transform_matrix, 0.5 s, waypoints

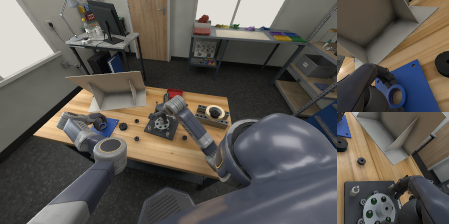R 482 -212 887, 0 -1 -100, 100 1 0, 54, tips 15 12 124, 24 81 125, 6 81 126, -10 40 66, -21 40 59. L 662 124 822, 0 0 -100, -88 47 0, 45, tips 15 -16 124, 25 -75 125, 6 -76 125, -10 -43 56, -22 -42 51. Base. Head -30 50. Camera 102 -39 1437, 56 -32 -76, -50 -87 0
right matrix: -0.007 1.000 0.000 0.482 1.000 0.007 -0.007 -0.212 -0.007 0.000 -1.000 0.887; gripper: 0.054; thumb: 0.015 0.012 0.124; index: 0.024 0.081 0.125; middle: 0.006 0.081 0.126; ring: -0.010 0.040 0.066; little: -0.021 0.040 0.059
left matrix: -0.467 -0.884 0.003 0.662 -0.884 0.467 -0.002 0.124 0.000 -0.003 -1.000 0.822; gripper: 0.045; thumb: 0.015 -0.016 0.124; index: 0.025 -0.075 0.125; middle: 0.006 -0.076 0.125; ring: -0.010 -0.043 0.056; little: -0.022 -0.042 0.051
base: 0.000 0.000 0.000
head: -0.518 0.866

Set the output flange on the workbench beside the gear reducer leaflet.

right matrix: -0.007 1.000 0.000 0.483 1.000 0.007 -0.007 -0.212 -0.007 0.000 -1.000 0.876; gripper: 0.044; thumb: 0.015 0.017 0.124; index: 0.024 0.076 0.125; middle: 0.006 0.076 0.126; little: -0.021 0.040 0.060
left matrix: -0.469 -0.883 0.001 0.661 -0.883 0.469 -0.002 0.124 0.002 -0.002 -1.000 0.823; gripper: 0.030; thumb: 0.018 -0.042 0.118; index: 0.022 -0.060 0.122; middle: 0.006 -0.062 0.121; ring: -0.010 -0.044 0.055; little: -0.021 -0.041 0.052
